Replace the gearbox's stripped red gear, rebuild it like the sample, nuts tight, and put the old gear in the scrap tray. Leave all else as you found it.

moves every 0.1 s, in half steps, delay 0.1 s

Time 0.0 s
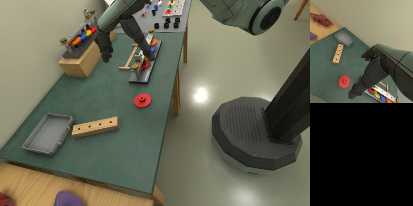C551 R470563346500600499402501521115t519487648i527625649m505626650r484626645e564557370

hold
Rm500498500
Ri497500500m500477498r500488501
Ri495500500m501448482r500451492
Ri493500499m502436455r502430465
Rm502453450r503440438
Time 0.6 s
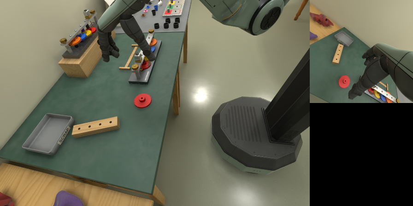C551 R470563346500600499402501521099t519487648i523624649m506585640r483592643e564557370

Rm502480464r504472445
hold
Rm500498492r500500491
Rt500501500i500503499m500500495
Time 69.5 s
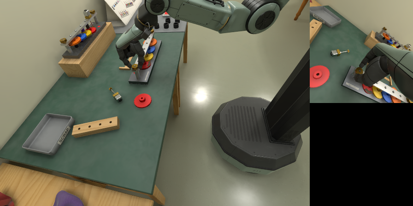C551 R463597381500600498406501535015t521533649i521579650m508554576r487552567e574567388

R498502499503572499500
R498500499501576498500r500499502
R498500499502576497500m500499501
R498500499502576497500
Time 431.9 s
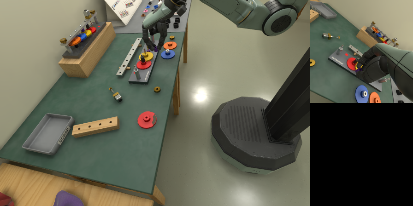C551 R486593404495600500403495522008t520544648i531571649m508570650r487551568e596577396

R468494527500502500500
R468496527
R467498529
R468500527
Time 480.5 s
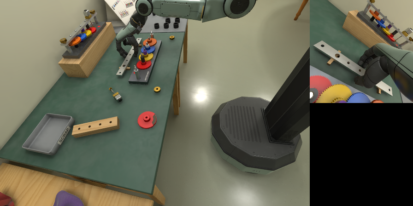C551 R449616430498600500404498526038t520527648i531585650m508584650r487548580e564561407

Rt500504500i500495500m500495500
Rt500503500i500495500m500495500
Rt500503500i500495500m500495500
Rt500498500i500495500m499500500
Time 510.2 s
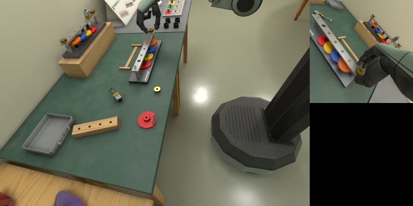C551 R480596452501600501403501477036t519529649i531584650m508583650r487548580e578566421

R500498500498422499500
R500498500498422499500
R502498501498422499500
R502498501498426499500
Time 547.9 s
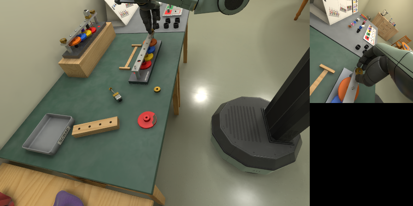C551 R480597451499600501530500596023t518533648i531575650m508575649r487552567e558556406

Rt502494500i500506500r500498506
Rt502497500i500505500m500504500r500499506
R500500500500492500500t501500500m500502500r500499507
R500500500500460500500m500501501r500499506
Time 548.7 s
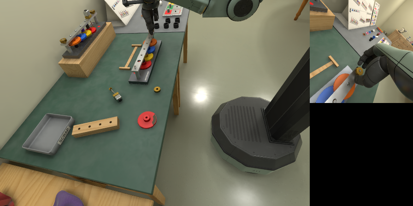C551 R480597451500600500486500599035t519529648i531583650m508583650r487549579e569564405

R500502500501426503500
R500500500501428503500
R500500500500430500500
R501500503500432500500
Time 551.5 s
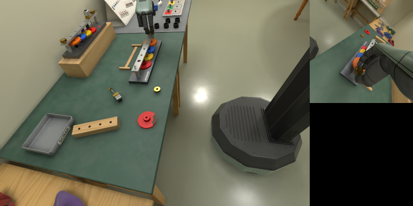C551 R479598452500600501488501401028t520532648i531580650m508578650r487549579e551537438

Rt500504500i500496500m500495500
Rt500506500i500495500m500494500
Rt500502500i500494500m500500499
R500500500500504500500t500502499i500499500m500498499
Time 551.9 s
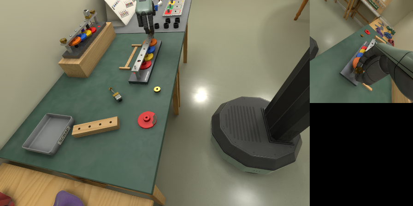C551 R479598452500600501488501401021t520535649i531576650m508574651r487549579e552537438

R500500500500526500500t500507498i499498499m500496498
R502500501498548499500t501511497i499497498m500494498r500500496
R503500499498558499500t501511497i499496498
R500500500500564500500t502512497i499495499m500494498
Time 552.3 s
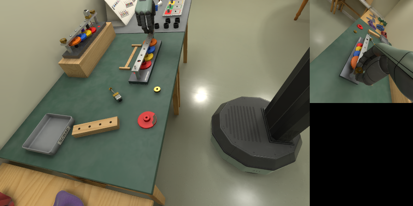C551 R479598452501600500464501407019t519536649i531575650m508574650r487549577e556544436

R500500500500570500500t502513497i499494499m500493498r500500497
R501500498499576502500r500500497
R501500498501578503500i499494498r500500497
R499500497502578501500r500501497
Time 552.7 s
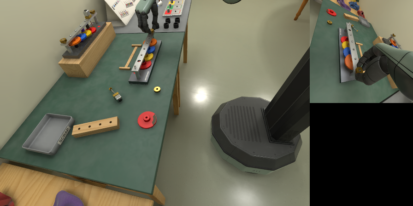C551 R479598452500600500420500441019t519536649i531575650m508573650r487549573e569558430

R499500497500576500500
R499500497500574500500r500501497
R499500497500572500500
R500500500502570501500t503514496r500501497
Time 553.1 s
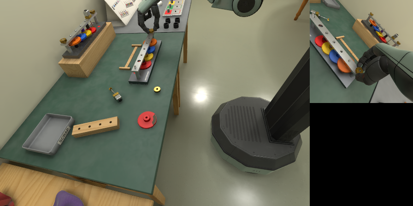C551 R480598452500600499400500495018t519536649i531574650m508573650r487550570e579567420

R498500499503568499500
R499500497501568498500
R499502497500570500500
R498502499500570500500
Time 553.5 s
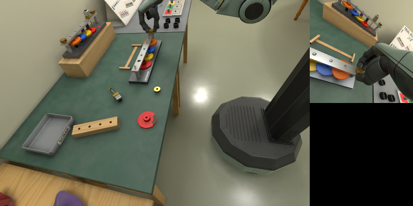C551 R480598452500600499412500547018t519536649i531574650m508573650r487551568e583571412

R498500499501568498500
R498502499502568497500
R498502499501570498500
R498500499501574498500
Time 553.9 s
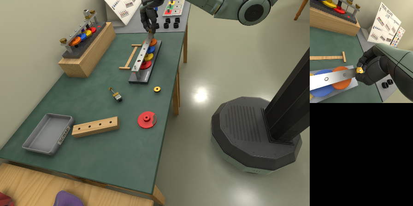C551 R480598452499600499448500585018t519536649i531574650m508573650r487551567e579570407

R497500501499576497500
R497500501499578497500
R497500501501582496500
R497498501501570496500t504514497r500501500
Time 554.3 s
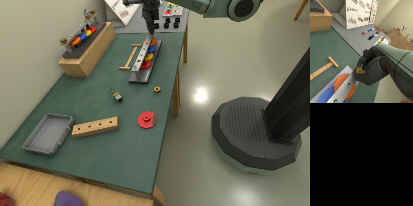C551 R480598451498600499505501600018t519536649i531574650m508573650r487551567e567563405

R499498502501536498500
R499498502501510498500
hold
hold
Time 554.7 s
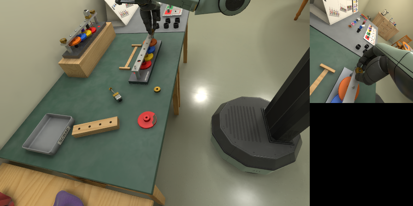C551 R480598451498600500530500596018t519536649i531574649m508573650r487552567e559557406

Rt502509498i499497499m500497499
Rt500501500i500499500m500499500
Rt500499500i500501500m500501500
hold
Rt501500500i500501500m500501500
Rt501500500i500502500m500501500
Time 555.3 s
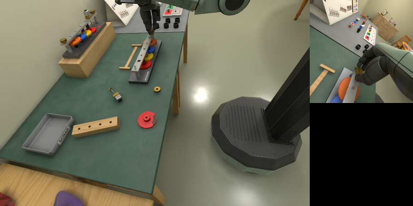C551 R480597451498600500530500596022t519533649i531575650m508574650r487552567e558557406

Rt501497500i500505500m500505500
Rt501494499i500508500m500511499r500498505
Rm500509499r500497508
Rt500498499i500503500m500505499r500497508
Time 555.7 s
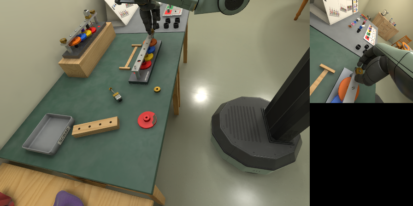C551 R480597451499600500529500596030t520530649i531580650m508579650r487551568e558556406

Rm500500501r500499506
Rm500499500r500500504
R500500500500486500500m500499500r500500503
R500502500498454499500
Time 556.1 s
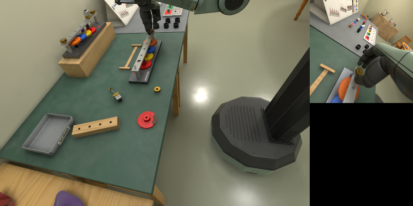C551 R480597451499600500529500596036t520528648i531583650m508584650r487549578e558556406

R501502498500428500500
R503500499502420501500t500501500
R502500501500422500500
R500500500499424502500
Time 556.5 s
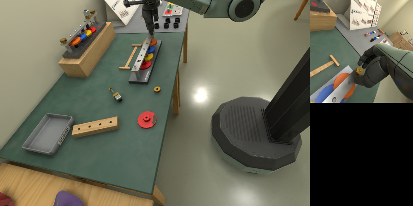C551 R480598451500600500482500598035t520528648i531583650m508583650r487548579e570565405

R500500500499426502500
R502500501501430503500
R500498500501432503500
R500498500499432502500
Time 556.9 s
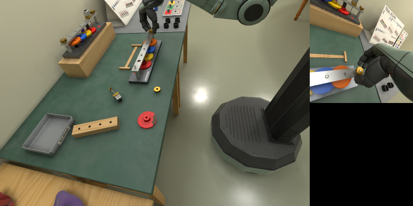C551 R480598452500600500432500574035t520529648i531583650m508583650r487548579e580570408

R501500503500430500500
R501500503500430500500
R499500502497430501500
R500500500497430501500
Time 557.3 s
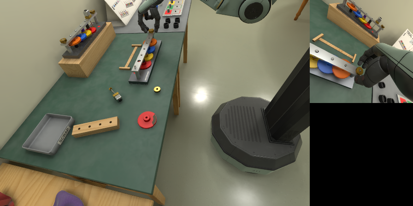C551 R480598452501600501404500529035t520529648i531583650m508583650r487548579e583570413

R499498502497430501500
R499500502498426499500
R499500502500424500500
R502498501497424501500
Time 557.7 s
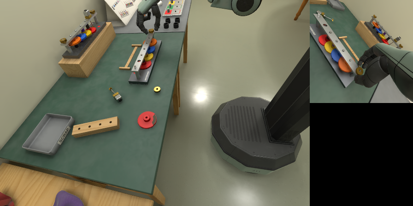C551 R479598452501600501403501474035t520529648i531583650m508583650r487548579e578566421

R500498500498422499500
R499498502498422499500
R500498500498424499500
R500496500498430499500
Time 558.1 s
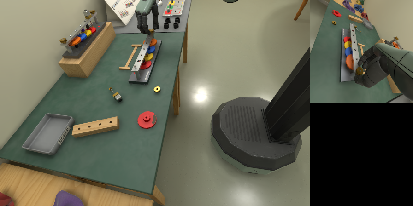C551 R479598452500600501435501424035t520529648i531583650m508583650r487548579e566555431

R500496500498436499500
R500498500501440498500
R500498500501458498500
R500498500
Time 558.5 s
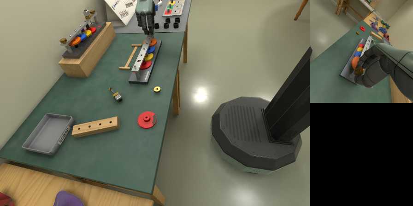C551 R479598452500600501481501402035t520529648i531583650m508583650r487548579e553540437

R502500501500498500500
Rt500499500
Rt500503500i500497500m500496500
Ri500496500
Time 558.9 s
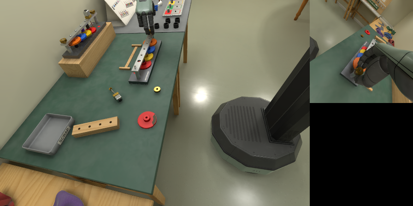C551 R479598452500600501488501401035t520529648i531583650m508583650r487548579e551537438

Rt499504500m500496500
Rt499503500i500496500m500496500
Rt500503500i500496500m500496500
Rt500503500i500496500m500496500
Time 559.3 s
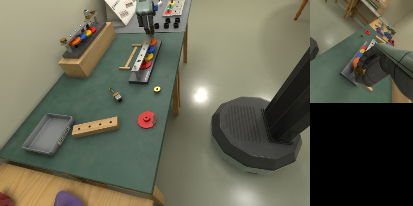C551 R479598452500600501488501401026t519533648i531579650m508578650r487548579e551537438

Rt500503500i500496500m500500501
Rt500499500i500496500m500501500
R500500500500518500500t500502500i499500500m500498499
R500500500500544500500t501507498i499498499m500495498r500500498
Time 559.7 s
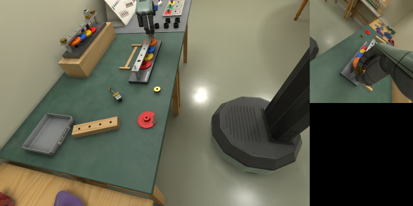C551 R479598452500600501486501401023t519534649i531575650m508577650r487548579e551537438

R502500501500556500500t501511497i499496498m500494498r500500496
R502500501500562500500t501512497i499494498m499494498
R500500500499570502500t501510497r500500496
R500500500499576502500r500500497
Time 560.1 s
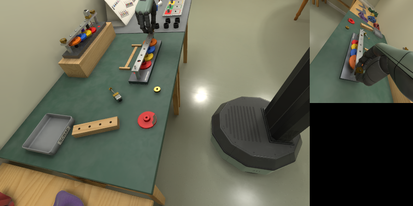C551 R479598452501600501444501417019t519537648i531575650m508575649r487549576e562550434

R500500500500578500500i499494498r500500497
R498500499500576500500r500501497
R498500499501576503500r500501497
R500500500502574501500
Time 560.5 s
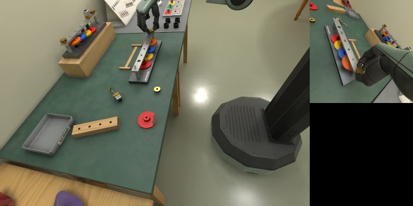C551 R479598452501600499407501463019t519536648i531574649m507574649r487549571e574562425

R500500500500572500500t502511498r500501497
R500500500500570500500
R500500500502570501500
R500500500502570501500r500502499
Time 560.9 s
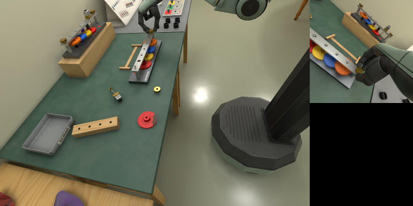C551 R480598452500600499402500518019t519536648i531574649m507574649r487550568e582569416

R498500499500568500500
R498500499500568500500
R500500500501568498500
R500500500501568498500
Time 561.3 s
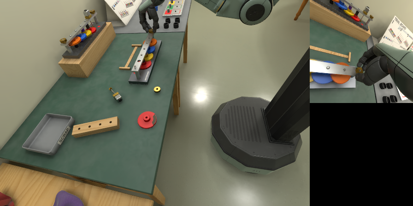C551 R480598452499600499425500566019t519536648i531574649m507574649r487552567e582571409

R500500500501570498500
R500500500500574500500
R500500500500576500500
R500500500499578497500
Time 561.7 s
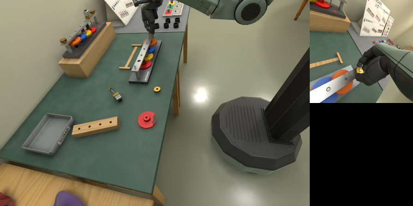C551 R480598451498600499471500596019t519536648i531574649m507573649r487552567e575568406

R499500502499580497500t500511497
R501500503499576497500
R501500503501546498500
R502500501501516498500
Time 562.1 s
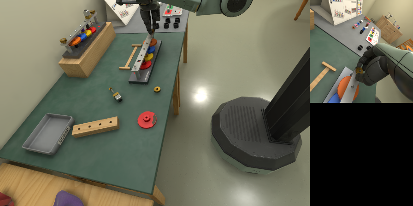C551 R480598451498600500527500596019t518536648i531574649m507573649r487552567e560558406

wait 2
Rt502509498i499497499m500497499
Rt501503500i500499500m500499500
Rt500499500i500501500m500501500
hold
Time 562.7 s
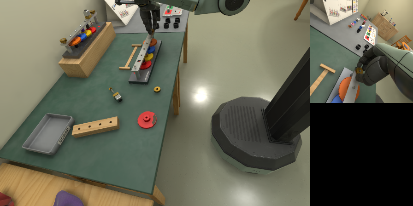C551 R480598451499600501530500596020t518535649i531574649m507574649r487552567e558557406

Ri500501500m500501500
Rt500500499i500501500m500502500
Rt500498500i500503500m500504500
Rt500494500i500506500m500507500r500498503
Rt501494500i500506500m500506500r500497507
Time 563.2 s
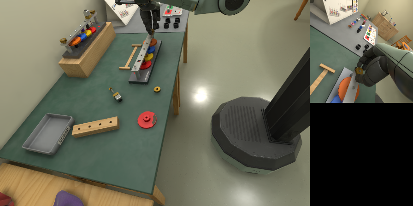C551 R480598451499600501529500596024t518533648i531576649m507576649r487552567e558557406

Rt501497500i500505500m501505500r500497508
R500500500498494499500t501500500r500498507
R500500500498464499500i500501501r500499505
R500500500500434500500i500501501m500500501r500500504
